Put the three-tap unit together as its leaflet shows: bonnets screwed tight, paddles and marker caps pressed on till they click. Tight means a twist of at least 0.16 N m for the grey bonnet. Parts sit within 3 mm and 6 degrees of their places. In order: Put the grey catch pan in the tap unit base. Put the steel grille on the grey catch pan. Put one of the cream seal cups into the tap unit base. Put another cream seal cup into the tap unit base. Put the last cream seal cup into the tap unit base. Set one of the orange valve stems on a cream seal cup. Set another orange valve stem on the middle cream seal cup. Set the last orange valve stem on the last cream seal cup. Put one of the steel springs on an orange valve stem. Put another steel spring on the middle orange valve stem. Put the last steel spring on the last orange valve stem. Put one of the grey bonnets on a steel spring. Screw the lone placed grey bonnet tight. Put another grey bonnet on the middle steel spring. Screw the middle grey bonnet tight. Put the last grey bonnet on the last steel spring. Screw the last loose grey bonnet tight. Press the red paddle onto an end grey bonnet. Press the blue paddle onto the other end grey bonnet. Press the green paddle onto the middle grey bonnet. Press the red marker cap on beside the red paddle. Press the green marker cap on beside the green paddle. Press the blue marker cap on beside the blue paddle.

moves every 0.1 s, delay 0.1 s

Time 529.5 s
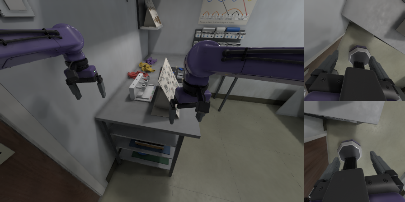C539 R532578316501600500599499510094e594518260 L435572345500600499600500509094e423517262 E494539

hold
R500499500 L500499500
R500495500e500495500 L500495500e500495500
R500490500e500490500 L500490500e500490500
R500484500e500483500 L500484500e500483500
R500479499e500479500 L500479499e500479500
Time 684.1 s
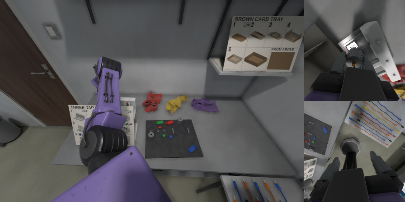C546 R593576246500600499559499419094e577516163 L413663400500600500567500574051e457558350 E553545

L500499500500435500500
L500500500500434500500
L500500500500434500500
L500500500500434500500
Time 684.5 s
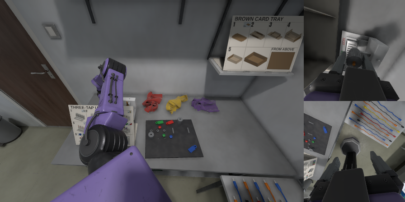C546 R593576246500600499559499419094e576516163 L413663400500600500491500600051e461560351 E553545

L500500500500435500500
L500500500500439500500
L500500500500458500500e507505501
L499500500500479500481
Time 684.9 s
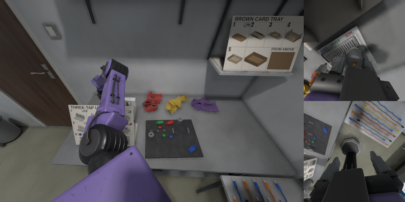C546 R593576246500600499559499419094e576516163 L413663401500600500423500564051e462562352 E553545

hold
hold
hold
L500500500500502500500
L500500500500514500500
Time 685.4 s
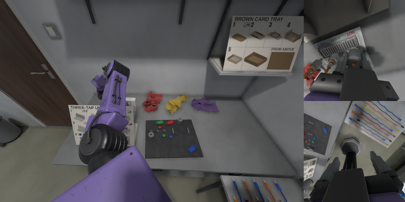C546 R593576246500600499559499419094e576516163 L413663401500600500416500555040e463563352 E553545

L500500499500529500500
L500500500500545500500
L500500500500556500500
L500500500500563500500
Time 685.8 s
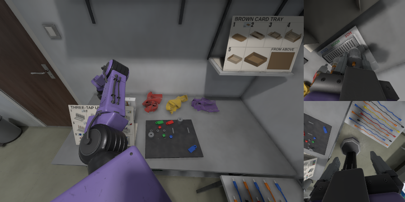C546 R593576246500600499559499419094e576516163 L413663401500600500437500578040e463562352 E553545

L500500500500565500500e495495498
L500500500500566500500
L500500500500566500500
L500500500500566500500
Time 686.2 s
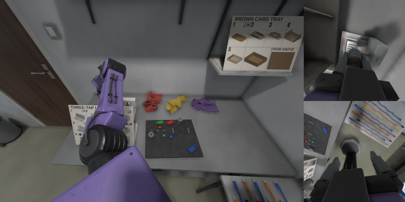C546 R593576246500600499559499419094e576516163 L413663400500600500512500599040e460560351 E553545

L500500500500565500500
L500500500500565500500e492495498
L500500500500565500500
L501500501500566500500
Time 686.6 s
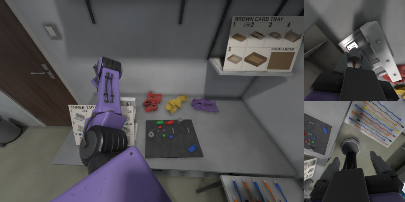C546 R593576246500600500559499419094e576516164 L412663400500600500581500559040e457558350 E553545

L501500501500566500500
L501500501500566500500
L501500500500566500500
L501500500500565500500e489496496
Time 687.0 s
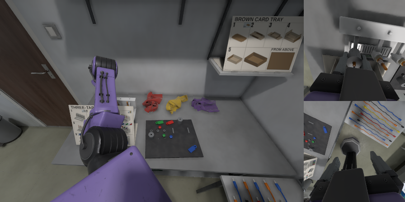C546 R593576246500600500559499419094e577516164 L412663401500600500595500470040e452556349 E553545

L501500500500565500500
L501500500500565500500
L501500500500566500500
L502500500500566500500
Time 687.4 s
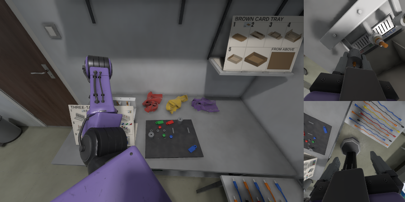C546 R593576246500600499559499419094e577516163 L412663401500600500552500415040e448554347 E553545

L502500500500566500500
L502500499500566500500
L502500499500562500500
L502500499500543500500
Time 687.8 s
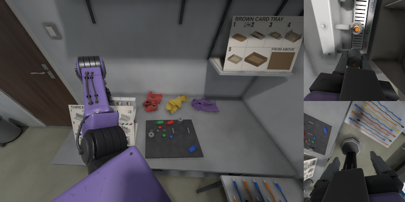C546 R593576246500600499559499419094e577516163 L413663401499600500472500404040e443553345 E553545

hold
hold
L502500499
hold
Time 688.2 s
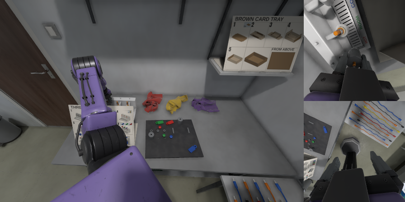C546 R593576246500600499559499419094e577515163 L413663401500600500439500421040e440553344 E553545

L502500499500500500514
L502500499500500500511
hold
hold
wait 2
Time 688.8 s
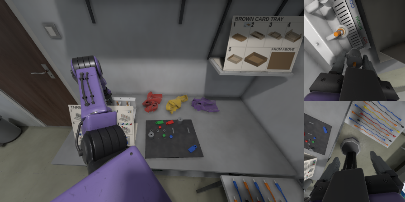C546 R593576246500600499559499419094e576515163 L413663401500600500438500421051e440553344 E553545

L499500500500497500500
L499500500500486500500
L500500500500471500500
L500499500500455500500
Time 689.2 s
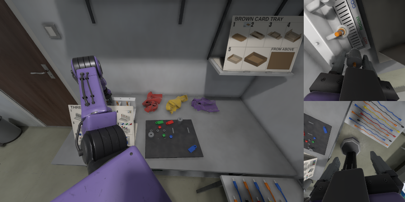C546 R593576246500600499559499419094e577516163 L413663401499600500447500415051e441553344 E553545

L500499500500443500500e517501507
L500499500500437500500
L500499500500435500500
L501500500500435500500
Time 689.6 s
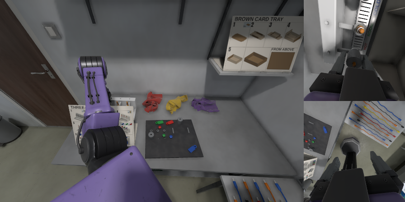C546 R593576246500600500559499419094e576516163 L412663401499600500504500400051e445554346 E553545

L501500500500435499500
L500500499500435499500
L500500499500435500500
L500499500500435500500
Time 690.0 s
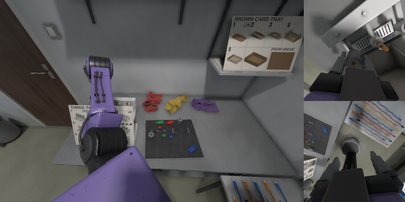C546 R593576246500600499559499419094e576516163 L412664401500600500576500435051e450555348 E553545

L500500500500434500500
L500500500500434500500
L500500500500435500500
L500499500500435499500e513509505
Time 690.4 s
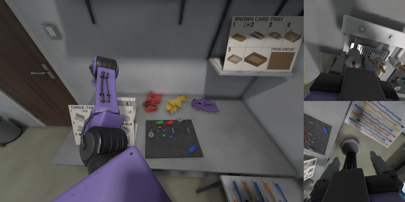C546 R593576246500600499559499419094e576516163 L412664400500600500599500512051e454557349 E553545

L500500500500435499500
L500500500500434500500
L501500500500434500500
L500500499500434500500
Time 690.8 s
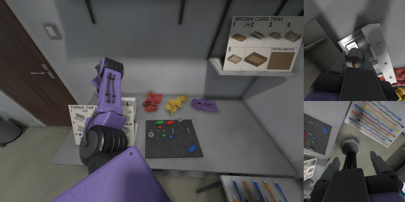C546 R593576246500600499559499419094e576516163 L413663400501600500559500581051e459559351 E553545

L500500500500435500500
L500500500500435500500
L500499500500435500500
L500500499500434500500e508506502
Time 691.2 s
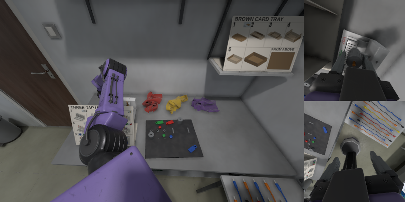C546 R593576246500600499559499419094e576516163 L413663400500600500481500598051e461561351 E553545

L500500499500438500500
L500500500500457500500
L500500500500479500481
hold
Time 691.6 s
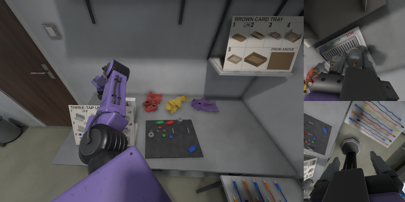C546 R593576246500600499559499419094e576516163 L413664400500600500419500559051e463563352 E553545

hold
hold
L501500500500503500500
L501500500500514500500
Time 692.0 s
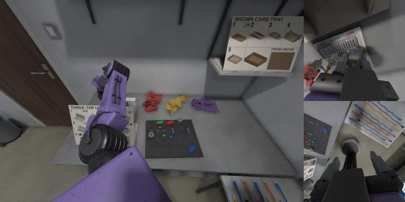C546 R593576246500600499559499419094e577516163 L413664400500600500416500555040e464563352 E553545

L501500499500529500500
L501500499500545500500
L501500500500557500500e497497499
L501500500500563500500
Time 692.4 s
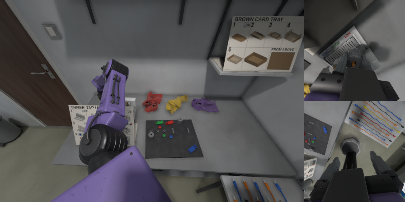C546 R593576246500600499559499419094e577516163 L413664400500600500444500583040e463562352 E553545

L501500500500566500500
L500500500500566500500
L500500500500566500504
L500500500500565500500e492495498
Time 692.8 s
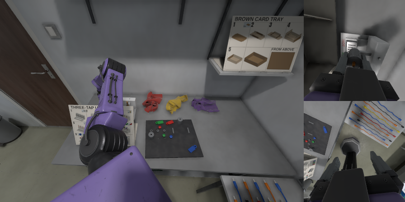C546 R593576246500600500559499419094e576516164 L413664400500600500522500598040e461560351 E553545

L500500500500565500500
L500500500500566500500
L501500500500566500500
L501500501500566500500e491495497
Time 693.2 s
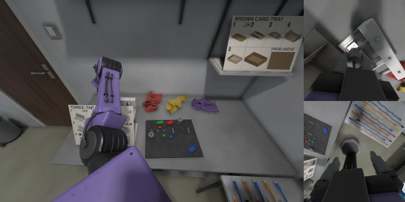C546 R593576246500600499559499419094e576515163 L412664400500600500591500541040e456558350 E553545

L501500501500565500500
L501500501500565500500
L501500501500566500500
L501500501500566500500
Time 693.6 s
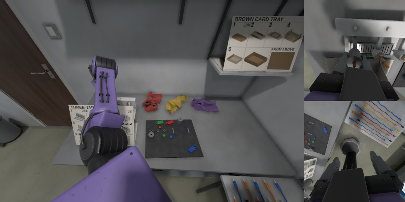C546 R593576246500600500559499419094e577516164 L412664400500600500596500470040e453556349 E553545

L501500501500566500500
L501500501500565500500
L501500501500565500500e487498496
L501500501500565500500
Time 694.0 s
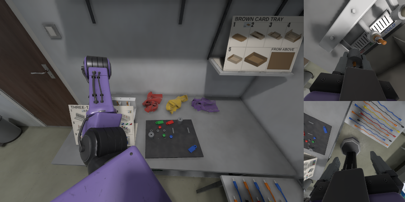C546 R593576246500600499559499419094e577516164 L412664401500600500543500410040e448555347 E553545

L502500501500566500500
L502500500500566500500
L502500500500562500500
L502500500500543500500
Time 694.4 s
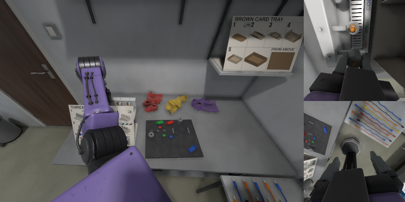C546 R593576246500600499559499419094e577516163 L413664401499600500464500407041e443554345 E553545

L502500500500524500500
hold
hold
hold
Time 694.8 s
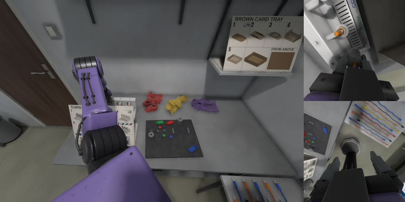C546 R593576246500600500559499419094e577516164 L413664401499600500441500420040e441554344 E553545

L501500500500512500500
L501500500500520500500
L501500500500519500500
hold
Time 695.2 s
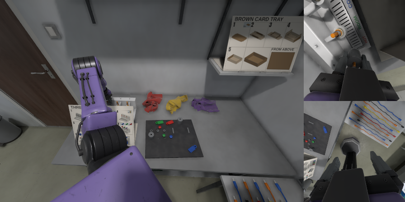C546 R593576246500600499559499419094e577516163 L413664401499600500430500429041e440554344 E553545

hold
hold
L501500500500502500514
hold
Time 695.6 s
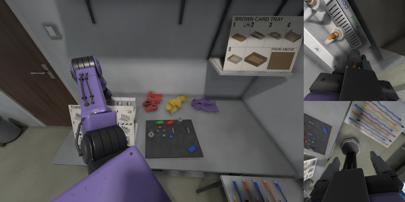C546 R593576246500600499559499419094e577516163 L413664401499600500427500432041e439553344 E553545

L500499500
hold
L500497499
L500485499
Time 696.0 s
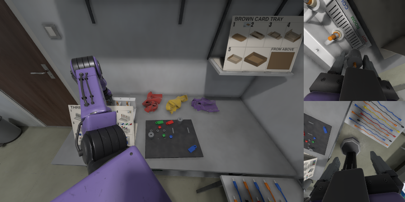C546 R593576246500600499559499419094e576515163 L413664401499600500426500433055e439553344 E553545

L501470499
L505454499500498500500e515467491
L515445497500495500505
L536451496500488500500
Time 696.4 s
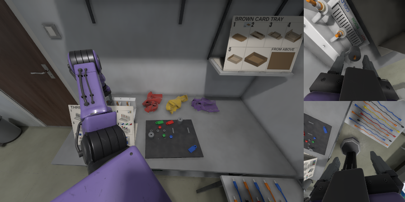C546 R593576246500600499559499419094e577515163 L414652401499600501427500432055e442547342 E553545

L556465495499481500500
L570482497499476499500
L575493499499474499500
L577501499499473499500e552491500
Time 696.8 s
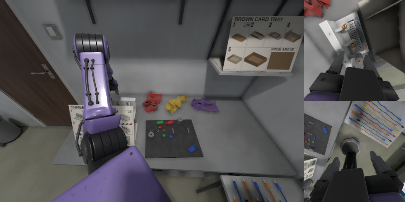C546 R593576246500600499559499419094e576515164 L433640400499600501445500417060e454534338 E553545

L577504499499473500500
L577507499499474500500
L577508500500475500500
L575510499500474499500
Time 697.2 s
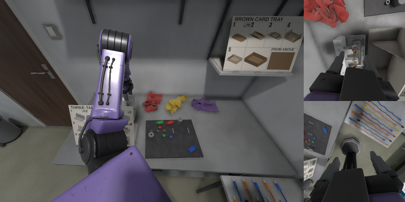C546 R593576246500600499559499419094e576516163 L461642399499600500475500403060e474531337 E553545

L573512499500474499500
L572514498500474499500e547516494
L572516497500475499500e547519493
L573518495500475499500
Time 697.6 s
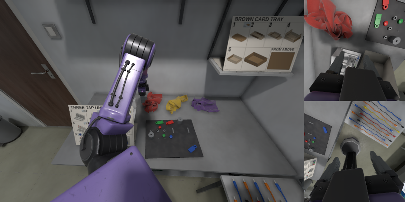C546 R593576246500600499559499419094e577515163 L487646398499600500508500400060e491535336 E553545

L574519492500475499500
L573520490500475500500
L571521488500475500500
L569522485500475499500
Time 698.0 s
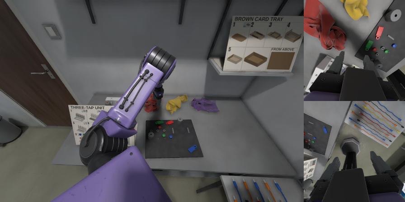C546 R593576246500600499559499419094e576516163 L514653395499600500539500408060e507543332 E553545

L568524482500475499500
L566526479500476499500e533531481
L564529476500476499500
L560532471500477500500
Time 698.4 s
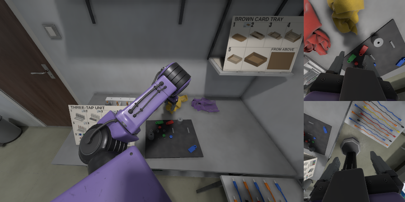C546 R593576246500600499559499419094e576516163 L538663388499600499565500424060e519554326 E553545

L556535469501479500500
L543534473501484499500
L528530481501489499500
L513519491500494499500
